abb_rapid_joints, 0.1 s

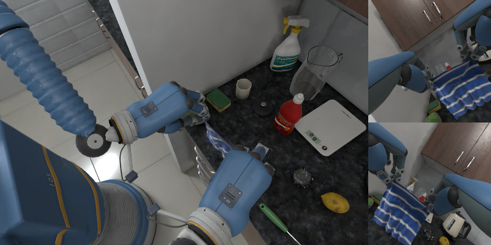R joints 170 33 -6 127 -41 29 -4, 692 -338 250, 59 20 -78, 74 25 62, 0, tips 25 68 198, 43 82 200, 10 85 200, -18 69 90. L joints 142 -7 59 111 58 76 -51, 662 -139 248, 62 2 -78, -78 -2 -62, 0, tips 28 -69 198, 43 -87 201, 10 -81 199, -19 -69 90. Torso joints 136. Camera 488 -458 865, 17 46 -87, 85 -52 -10
T_ROB_R: MoveAbsJ [169.9,33.5,-6.3,127.2,-40.6,28.7,-4.1], vmax, fine, tool0;
T_ROB_R: g_MoveTo 0.0;
T_ROB_R: Set_thumb [24.9,67.6,198.1];
T_ROB_R: Set_index [43.5,81.7,200.3];
T_ROB_R: Set_middle [10.1,85.0,199.9];
T_ROB_R: Set_ring [-18.5,68.5,90.0];
T_ROB_L: MoveAbsJ [142.5,-6.6,58.9,111.1,58.2,75.7,-50.8], vmax, fine, tool0;
T_ROB_L: g_MoveTo 0.0;
T_ROB_L: Set_thumb [28.3,-68.6,198.4];
T_ROB_L: Set_index [42.7,-86.7,200.9];
T_ROB_L: Set_middle [9.9,-80.7,199.3];
T_ROB_L: Set_ring [-19.3,-69.2,89.9];
Set_torso [135.6];

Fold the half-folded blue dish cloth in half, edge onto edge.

T_ROB_R: MoveAbsJ [167.8,33.7,-7.0,128.4,-40.5,31.3,-5.5], vmax, fine, tool0;
T_ROB_R: Set_thumb [30.7,101.8,184.1];
T_ROB_R: Set_index [37.5,64.1,192.8];
T_ROB_R: Set_middle [9.2,68.2,191.5];
T_ROB_R: Set_ring [-18.4,68.4,89.9];
T_ROB_L: MoveAbsJ [141.1,-7.9,58.0,111.8,57.4,76.6,-48.7], vmax, fine, tool0;
T_ROB_L: Set_thumb [30.7,-103.4,183.5];
T_ROB_L: Set_index [37.7,-67.1,192.8];
T_ROB_L: Set_middle [9.0,-65.4,190.9];
T_ROB_L: Set_ring [-19.4,-69.3,89.9];
